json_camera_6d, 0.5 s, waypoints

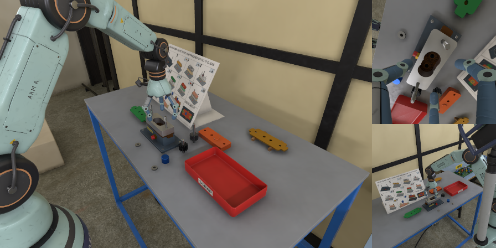R -95 -41 928, 4 84 54, 83 -33 46, 87, tips 0 -52 147, 44 26 147, -45 26 147. Base. Camera 568, -4 -84 -53
{"arm": {"position": [-0.095, -0.041, 0.928], "rotation": [-0.562, -0.422, 0.711, 0.826, -0.333, 0.456], "gripper": 0.087, "thumb": [0.000, -0.052, 0.147], "index": [0.044, 0.026, 0.147], "middle": [-0.045, 0.026, 0.147]}, "base": [0.000, 0.000, 0.000]}

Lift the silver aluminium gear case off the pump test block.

{"arm": {"position": [-0.097, -0.010, 0.950], "rotation": [-0.566, -0.423, 0.708, 0.824, -0.334, 0.459], "gripper": 0.087, "thumb": [0.000, -0.052, 0.147], "index": [0.045, 0.026, 0.147], "middle": [-0.045, 0.026, 0.147]}, "base": [0.000, 0.000, 0.000]}
